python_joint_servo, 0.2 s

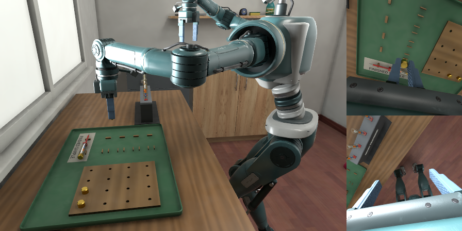R joints 103 10 -68 85 -78 115 -100, 417 -2 331, 0 0 -100, 0 -100 0, 110. L joints 76 83 -73 91 -92 94 53, 406 516 135, 0 1 -100, -72 70 1, 17. Torso joints 377. Base. Camera -187 1048 442, 51 -77 -38, -84 -55 0
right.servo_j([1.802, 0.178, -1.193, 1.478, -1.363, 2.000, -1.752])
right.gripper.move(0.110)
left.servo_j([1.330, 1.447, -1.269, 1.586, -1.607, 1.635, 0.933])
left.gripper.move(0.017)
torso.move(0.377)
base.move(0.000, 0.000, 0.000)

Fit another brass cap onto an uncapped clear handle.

right.servo_j([1.802, 0.178, -1.193, 1.479, -1.363, 1.999, -1.752])
left.servo_j([1.388, 1.367, -1.264, 1.639, -1.600, 1.696, 1.223])
left.gripper.move(0.009)
